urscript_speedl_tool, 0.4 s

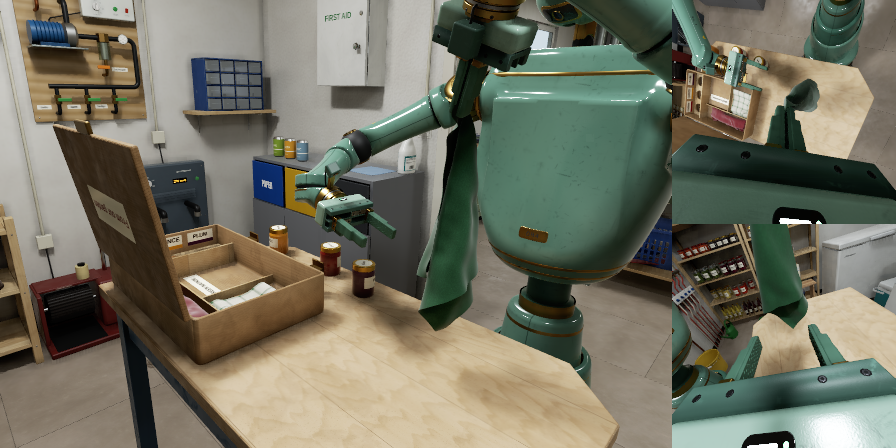R 78 261 767, 61 26 -75, -78 1 -63, 66. L 172 18 610, -6 90 44, 66 37 -65, 2. Base. Camera 438, 0 30 95, 100 -1 0

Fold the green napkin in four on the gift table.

speedl(in_tool([0.000, 0.000, 0.000, 0.00, 0.00, 0.00]), a=5) # right
rq_move(103) # right
speedl(in_tool([-0.007, -0.002, 0.000, -0.03, 0.06, 0.16]), a=5) # left
rq_move(254) # left
set_base([0.000, 0.000, 0.000])
